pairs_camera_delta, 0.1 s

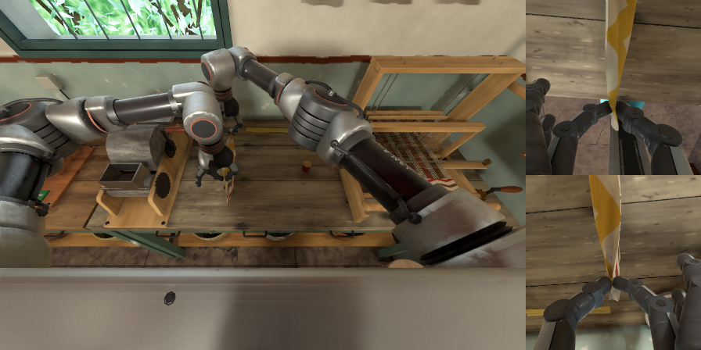R -126 -170 683, 0 56 83, -100 -1 1, 0, tips 0 -11 145, 23 77 145, 0 6 147, -23 78 145. L -125 8 564, 0 55 83, 100 0 0, 0, tips 0 10 145, 23 -78 145, 0 -7 147, -23 -78 145. Base. Head 0 56. Camera 1557, 0 -56 -83

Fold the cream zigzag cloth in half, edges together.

R: position x=+0 y=-1 z=+1 rotation rx=+0.2 ry=+0.0 rz=+0.1 thumb thumb_x=+0 thumb_y=+24 thumb_z=-14 index index_x=+0 index_y=+1 index_z=+0 middle middle_x=+0 middle_y=-34 middle_z=-22 ring ring_x=+0 ring_y=+0 ring_z=+0 | L: position x=+1 y=-1 z=-1 rotation rx=-0.2 ry=-0.2 rz=+0.1 thumb thumb_x=+0 thumb_y=-25 thumb_z=-14 index index_x=+0 index_y=+0 index_z=+0 middle middle_x=+0 middle_y=+35 middle_z=-23 ring ring_x=+0 ring_y=+0 ring_z=+0 | base forward=+0 left=+0 turn_left=+0.0
